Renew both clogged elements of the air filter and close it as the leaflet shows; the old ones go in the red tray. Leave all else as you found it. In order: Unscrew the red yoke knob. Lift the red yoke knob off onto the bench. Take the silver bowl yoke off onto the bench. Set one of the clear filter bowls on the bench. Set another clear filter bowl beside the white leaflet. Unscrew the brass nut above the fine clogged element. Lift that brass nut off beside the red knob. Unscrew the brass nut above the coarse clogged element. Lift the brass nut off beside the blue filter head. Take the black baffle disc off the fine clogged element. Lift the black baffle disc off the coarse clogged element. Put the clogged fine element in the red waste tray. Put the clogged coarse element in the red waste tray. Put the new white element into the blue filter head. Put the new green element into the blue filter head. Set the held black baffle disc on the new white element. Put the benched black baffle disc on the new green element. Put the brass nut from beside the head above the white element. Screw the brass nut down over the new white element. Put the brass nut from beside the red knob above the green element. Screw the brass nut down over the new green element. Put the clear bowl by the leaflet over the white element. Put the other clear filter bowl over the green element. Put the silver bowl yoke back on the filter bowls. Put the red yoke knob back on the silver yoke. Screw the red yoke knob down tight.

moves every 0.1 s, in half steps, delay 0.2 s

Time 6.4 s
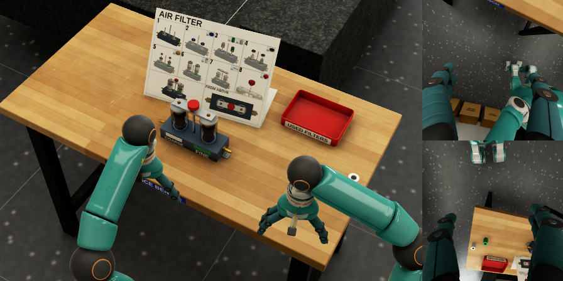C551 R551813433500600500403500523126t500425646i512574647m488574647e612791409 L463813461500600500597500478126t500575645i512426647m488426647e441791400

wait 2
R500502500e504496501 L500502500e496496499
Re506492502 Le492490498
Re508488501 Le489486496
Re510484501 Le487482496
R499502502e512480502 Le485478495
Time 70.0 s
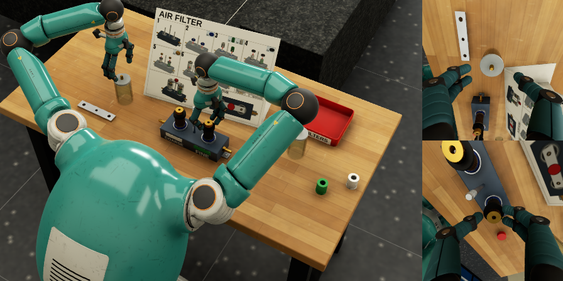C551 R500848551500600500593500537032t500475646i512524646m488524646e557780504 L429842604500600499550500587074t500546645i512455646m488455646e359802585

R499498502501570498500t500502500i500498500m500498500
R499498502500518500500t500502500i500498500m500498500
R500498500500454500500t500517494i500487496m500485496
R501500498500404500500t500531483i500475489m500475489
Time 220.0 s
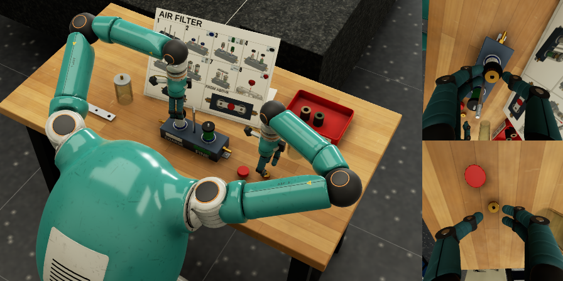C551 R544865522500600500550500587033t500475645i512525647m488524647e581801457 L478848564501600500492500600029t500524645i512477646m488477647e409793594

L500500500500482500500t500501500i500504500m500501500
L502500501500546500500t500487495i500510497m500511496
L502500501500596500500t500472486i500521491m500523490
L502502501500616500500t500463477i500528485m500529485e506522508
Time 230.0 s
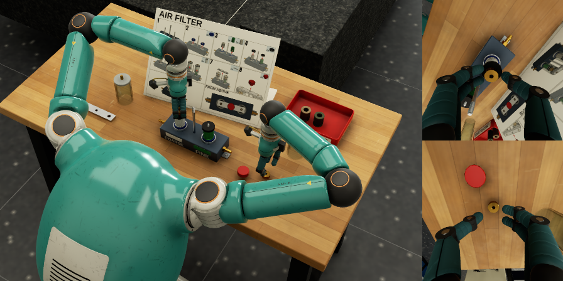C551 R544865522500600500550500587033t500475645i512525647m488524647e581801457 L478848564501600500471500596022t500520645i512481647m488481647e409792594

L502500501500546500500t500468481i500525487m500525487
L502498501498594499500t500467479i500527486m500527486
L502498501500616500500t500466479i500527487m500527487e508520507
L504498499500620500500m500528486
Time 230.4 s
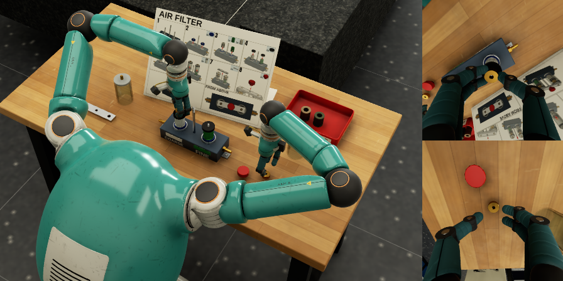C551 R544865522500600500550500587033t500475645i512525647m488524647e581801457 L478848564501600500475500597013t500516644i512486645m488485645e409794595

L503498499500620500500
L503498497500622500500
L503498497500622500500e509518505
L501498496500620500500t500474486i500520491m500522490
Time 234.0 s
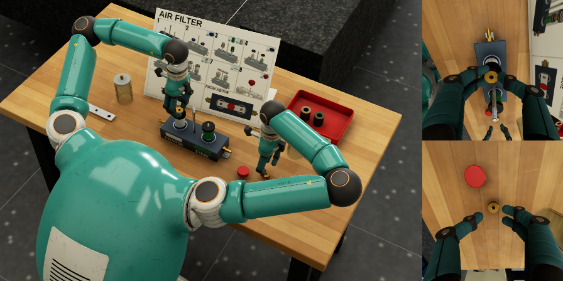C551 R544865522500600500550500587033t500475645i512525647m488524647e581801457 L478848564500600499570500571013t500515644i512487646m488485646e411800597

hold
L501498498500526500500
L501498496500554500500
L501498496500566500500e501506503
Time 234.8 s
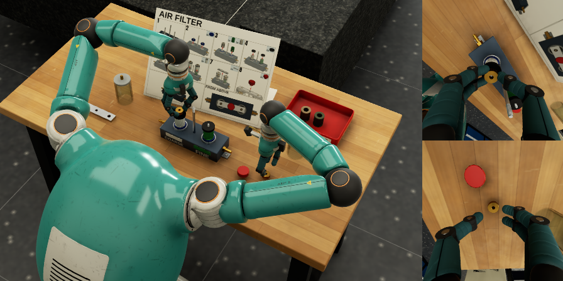C551 R544865522500600500550500587033t500475645i512525647m488524647e581801457 L478848564500600499595500531013t500516644i512486646m488485646e412802597

hold
hold
L499498497
L499496497
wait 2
R498514499 Lt500481491i500515494m500515494
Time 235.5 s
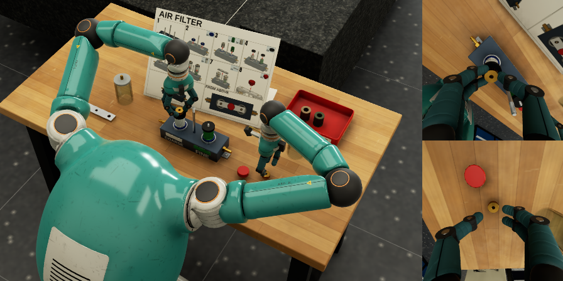C551 R544865522500600500550500587033t500475645i512525647m488524647e581801457 L478848564500600499596500528013t500516644i512486646m488486646e412802597

R498530499 Lt500499500i500501500m500500501
R497538501 Lt500501500i500499500m500498500
R499536504t500504500i500496500m500496500 L498494499t500502500i500498500m500497500
R499530502t500511500i500489500m500489500 L500484500t500503499i500497499m500497499
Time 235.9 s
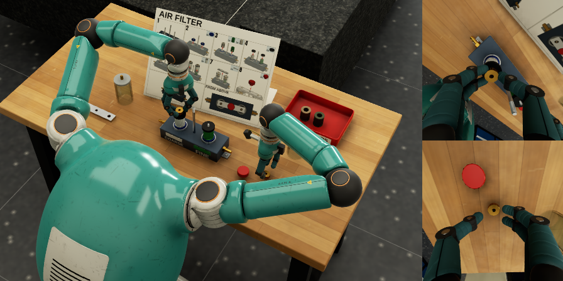C551 R544870522500600500550500587033t500475645i512525647m488524647e581803458 L478848564500600499596500528017t500518645i512484647m488484647e412802597

R500522500t500506499i500495499m500495499 L497470503t500498499i500501499m500501499
R500512500t500502500i500498500m500497500 L483456515t500507500i500491500m500492500
Rt500502499i500498499m500498499 L464452533500498500500t500517501i500483500m500483500
Rt500512496i500490497m500490497 L443464549500490500500t500525501i500475500m500475500
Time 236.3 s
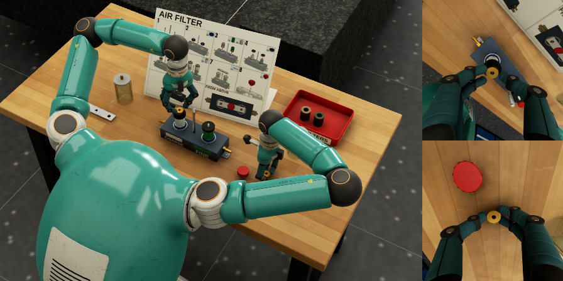C551 R544875522500600500550500587020t500481645i512518646m488518646e582804459 L477842565500600499596500528021t500520644i512482646m488482646e410799597

Rt500522491i500483494m500483494 L424480560500480500500t500521501i500478500m500478500
Rt500526487i500480492m500479492 L419498565500470500500i500486500
R500498500 L422508568499464502500
R500488500m500479491 L424512568499460502500e407506483
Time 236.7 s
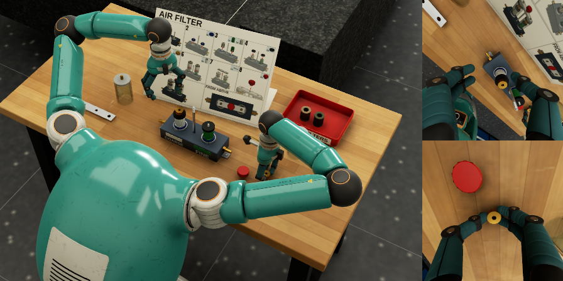C551 R544875522500600500550500587014t500485644i512515646m488516646e582804459 L462837577501600499591500540071t500544646i512457647m488457646e392799596

R500476500e494484498 L422512568502460501500
R500462500t500523488e493480496 L420512567502462501500
R500454500e496486492 L418514566499462502500
R500460500 L424512562499460502500
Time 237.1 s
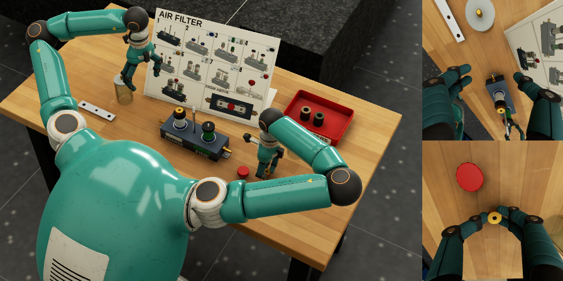C551 R544870522500600500550500587014t500485644i512515646m488516646e581802458 L445840591501600499576500565074t500546646i512455646m488455646e372801591

R500472500 L434510555502462501500
R500486500 L452508539502468501500
L469504526500474500500
L485502514
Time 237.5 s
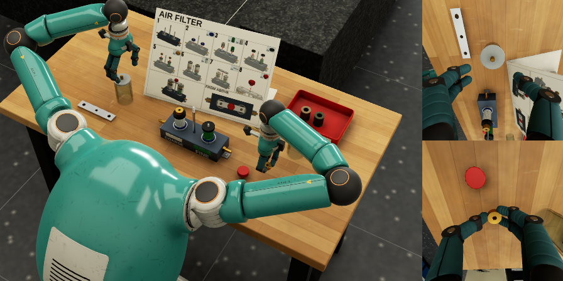C551 R544864522500600500550500587014t500485644i512515646m488516646e581800457 L431842602501600499556500583074t500546646i512455646m488455646e360802585

L496502505502496501500
hold
hold
hold
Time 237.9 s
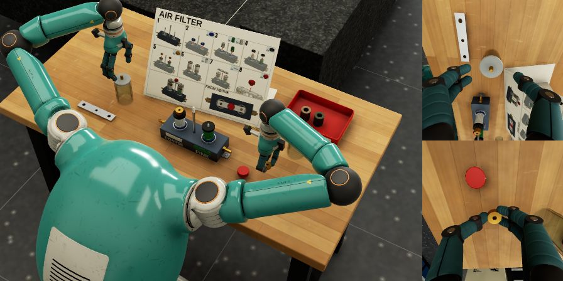C551 R544864522500600500550500587014t500485644i512515646m488516646e581800458 L429842604501600500550500587074t500546646i512455646m488455646e359802584

hold
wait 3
R497482501500486500500
R490464505500472500500
R466456521500460500500
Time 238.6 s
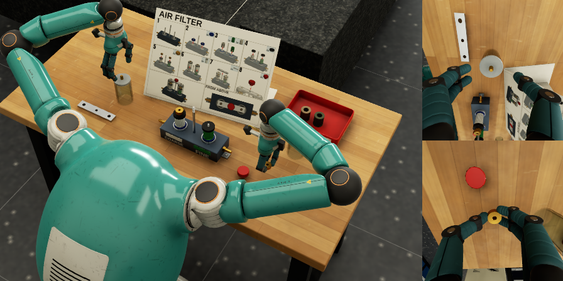C551 R544863522500600500546500589014t500485644i512515646m488516646e581800458 L429842604501600500550500586074t500546646i512455646m488455646e359802584

R442456538500452500500 L500502500
R424456554500448500500e485472594
R414458559500446500500e475468605
R410460560500446500500e466470609
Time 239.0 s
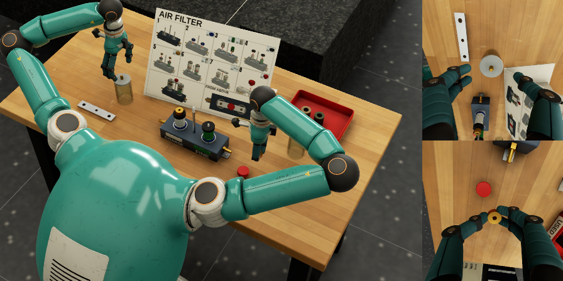C551 R533853530500600500514500599013t500485644i512515645m488516646e579796471 L429843604501600500550500586074t500546646i512455646m488455646e359803585

R408462559500448500500m500478490e458474606
R413464556500448500500e452478598
R419466552499448502500e452482586
R430478543499456502500e454488572
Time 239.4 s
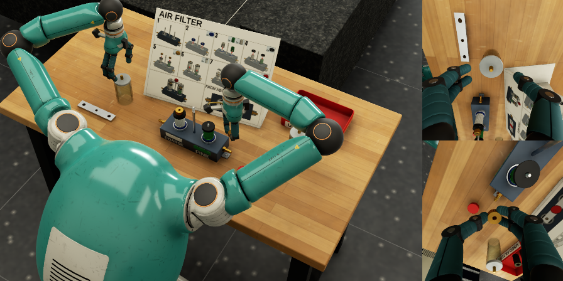C551 R513845542501600500475500597013t500485644i512515645m488516646e570790493 L429843604501600500550500586074t500546646i512455646m488455646e359803585

R445492535502468501500
R466512523502482501500
R486526512
R497522503
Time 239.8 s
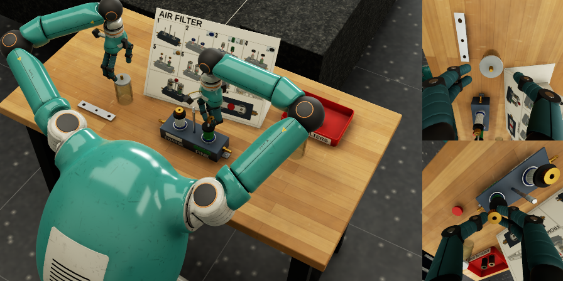C551 R501843549500600500451500587013t500485644i512515645m488516646e562789506 L429843604501600500550500586074t500546646i512455646m488455646e359803585

hold
hold
hold
R499500502
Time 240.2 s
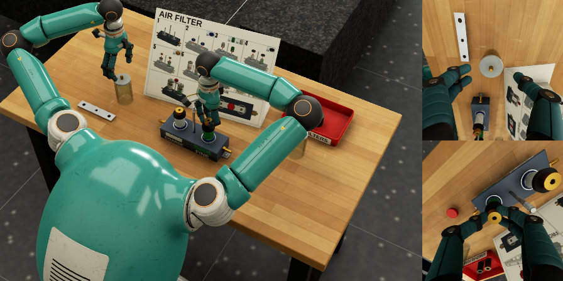C551 R500846550500600500451500587013t500485644i512515645m488516646e562790507 L429843604501600500550500586074t500546646i512455646m488455646e359803585

R499500504
R497506503
R497510501
R500508500
R500504500
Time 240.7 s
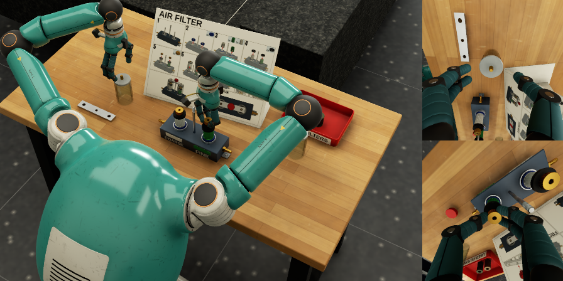C551 R500847550500600500451500587013t500485644i512515645m488516646e561790507 L429843604501600500550500586074t500546646i512455646m488455646e359803585

Rt500523489i500484494m500477490 L500500500
hold
R499500502500508500500t500527485i500482492m500475488
R497500501500550500500t500529483i500481491m500474487
